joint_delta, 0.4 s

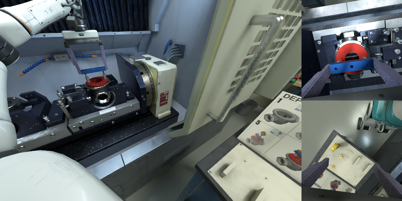R joints 160 56 -117 107 -45 111 -130, 311 -284 1267, 0 0 -100, 0 100 0, 128. L joints 142 61 -127 55 -76 111 -130, 432 575 1206, 1 0 -100, -87 49 -1, 115. Torso joints 405. Base. Camera 144 46 1389, 68 42 -60, 52 -85 0

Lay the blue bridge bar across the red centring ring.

L497512501517497491508490 B500500500
